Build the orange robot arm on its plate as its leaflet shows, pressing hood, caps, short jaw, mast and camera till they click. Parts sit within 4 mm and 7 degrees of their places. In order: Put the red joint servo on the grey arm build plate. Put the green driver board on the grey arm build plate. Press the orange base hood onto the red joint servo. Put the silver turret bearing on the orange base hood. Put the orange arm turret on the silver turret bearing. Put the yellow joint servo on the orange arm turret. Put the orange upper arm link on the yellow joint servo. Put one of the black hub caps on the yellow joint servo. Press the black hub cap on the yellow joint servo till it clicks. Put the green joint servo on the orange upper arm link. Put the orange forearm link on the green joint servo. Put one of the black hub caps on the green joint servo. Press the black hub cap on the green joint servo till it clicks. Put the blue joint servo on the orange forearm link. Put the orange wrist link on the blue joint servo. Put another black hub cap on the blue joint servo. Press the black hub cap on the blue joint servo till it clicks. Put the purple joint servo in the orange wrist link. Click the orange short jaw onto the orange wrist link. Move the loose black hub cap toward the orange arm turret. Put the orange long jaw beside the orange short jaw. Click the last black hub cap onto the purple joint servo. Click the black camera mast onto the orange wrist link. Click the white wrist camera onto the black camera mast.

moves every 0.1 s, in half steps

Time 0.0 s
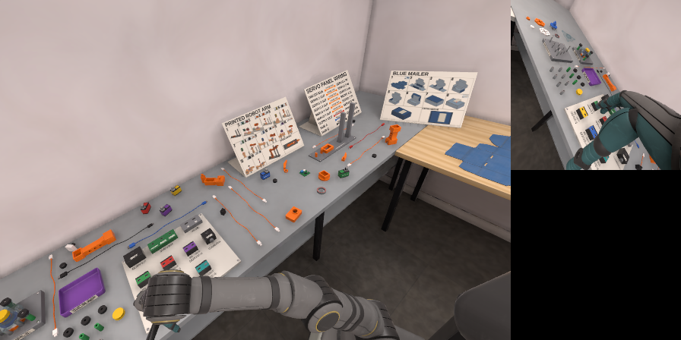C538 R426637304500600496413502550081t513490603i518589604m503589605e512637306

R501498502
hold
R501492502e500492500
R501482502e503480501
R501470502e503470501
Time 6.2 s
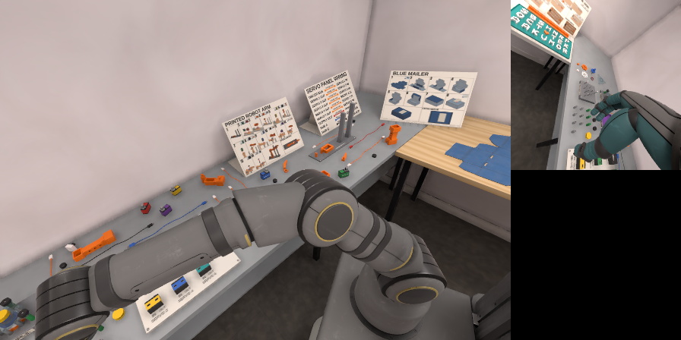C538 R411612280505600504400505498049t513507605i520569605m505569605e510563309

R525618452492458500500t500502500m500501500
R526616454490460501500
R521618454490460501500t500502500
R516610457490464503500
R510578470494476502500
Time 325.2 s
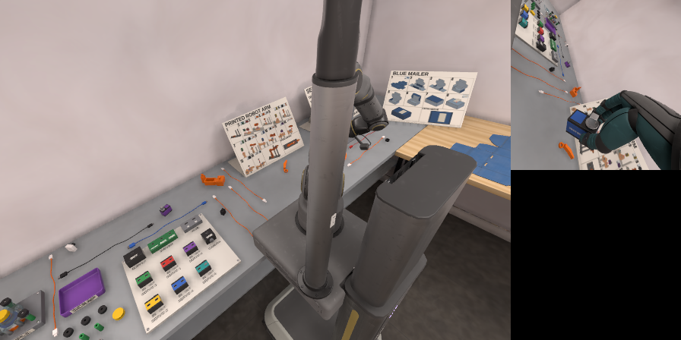C538 R547635451471592527407467515019t514522605i519554605m505553605e540552398

B501484500
Rt501521493 B500470500
B500459500
B500449500
B500441500
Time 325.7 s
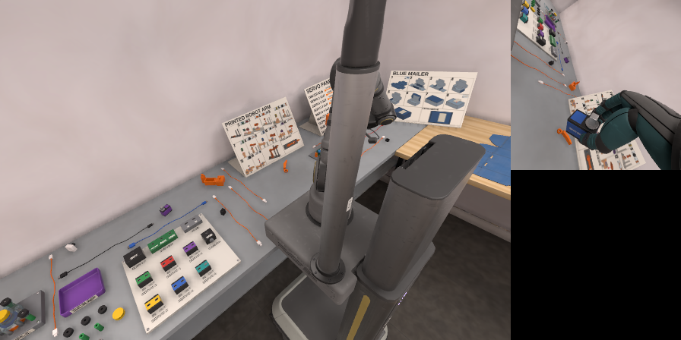C538 R559636461472592527407467515019t514522605i519554605m505553605e552552408

B500435500
B500432501
B500431501
Rt500521493 B500432500
B500437500
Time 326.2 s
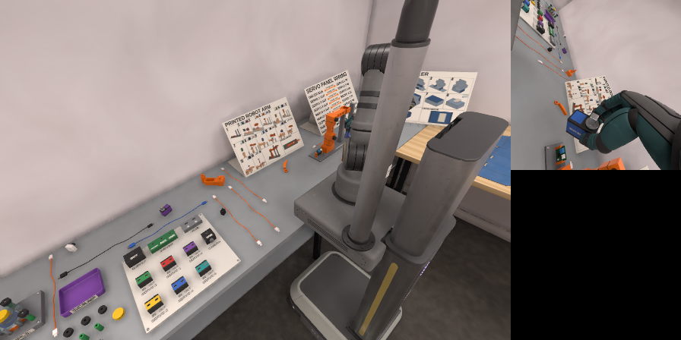C538 R586636482472592527407467515019t513522605i519554605m505553605e579552429

B500444500
B499452500
B499462500
B500474501
B500487501
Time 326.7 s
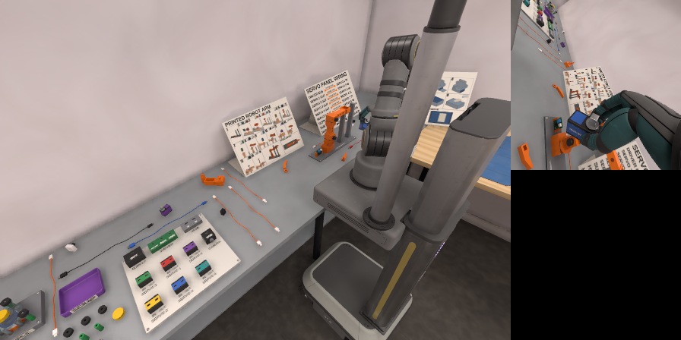C538 R605636497471592527407467515019t513522604i519554605m505553605e597552443

hold
hold
hold
hold
hold
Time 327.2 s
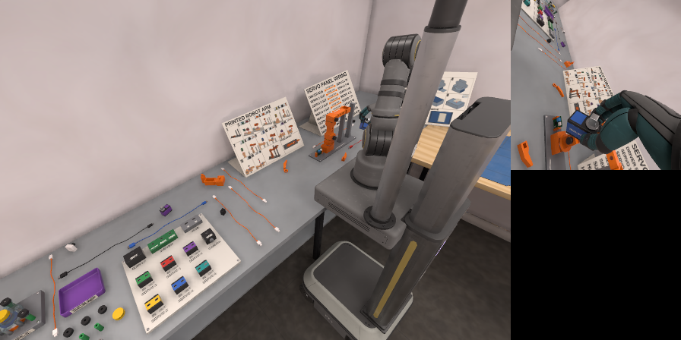C538 R605636497471592527407467515019t513522604i519554605m505553605e598552444

hold
R503490529512490498500
R507482556524480497500
R506478580532474494500
R501480584534472494500
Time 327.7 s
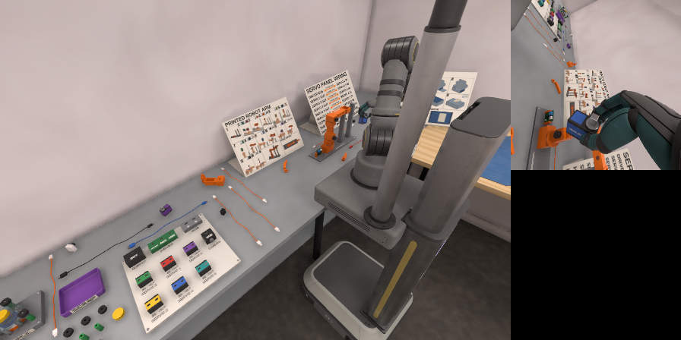C538 R606633507470588536405468499019t513522604i519554605m505554605e599554448

R494482583534472496500
R491486580534472496500
R488490575534474496500
R485492572536474495500
R484494570536474495500
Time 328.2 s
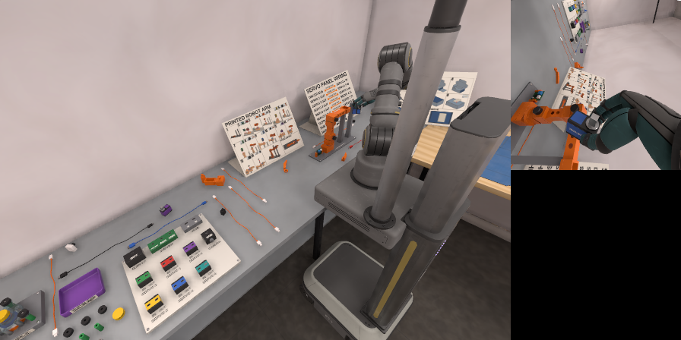C538 R604630523464579549407474474019t513522604i519554605m505554605e601561458

R484496570537474497500
R484500570535474498500
R485502572537476497500
R486504571537476497500
R489506566537476497500
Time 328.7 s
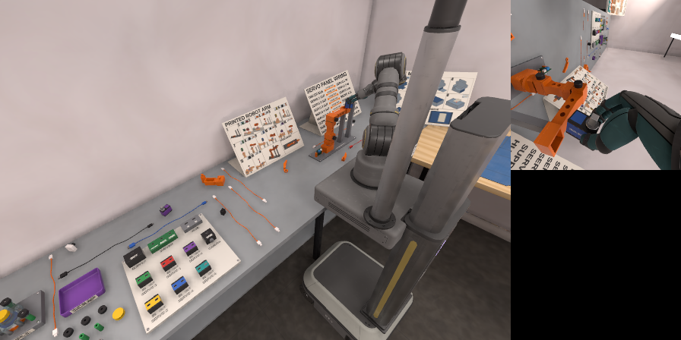C538 R600629541453563562416489447019t513522604i519554605m505554605e604570467

R492512555533480498500
R494514542529484497500t500520493i500490497m500490495
R497512524518490498500
hold
hold
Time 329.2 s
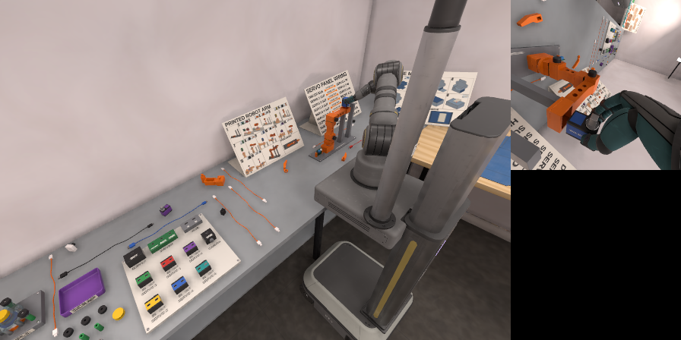C538 R599631548447553566422500438019t512522604i520554605m506554605e607579472

hold
hold
R497502499498502501500
R497504497496504501500
R497506497497506503500t503520494
R499506496497506503500
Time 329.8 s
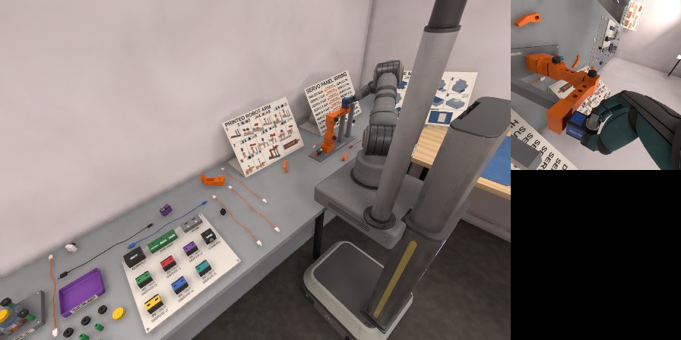C538 R599632547448554567420498440019t511522604i520554605m506554605e606578472

hold
R499502498498502501500
R498502501
R498504501
R498504501
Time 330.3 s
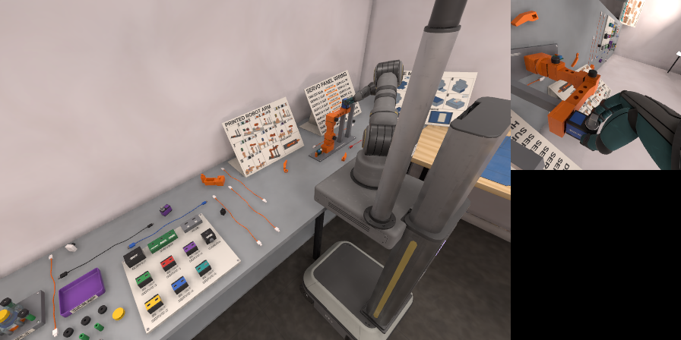C538 R599633547449554567419497441019t512522604i520554605m506554605e606578472

R500504500
R500504500
R500506500
R500510500
R500514500500502500500
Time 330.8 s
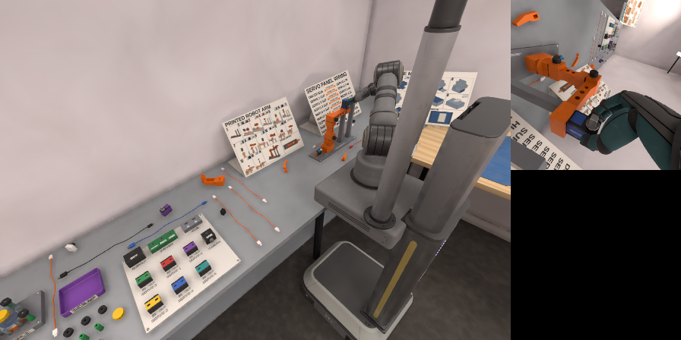C538 R599634547449554567419497441019t512522604i520554605m506553605e606578472

R498498501
Rt504521493
hold
hold
hold
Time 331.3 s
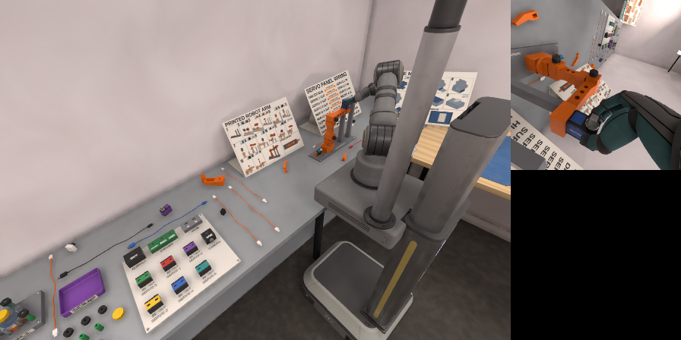C538 R599633547450554568419497442019t513522604i520553605m506553605e606578472

hold
hold
R498496501
hold
R498496501503498497500
R498498501505496494500
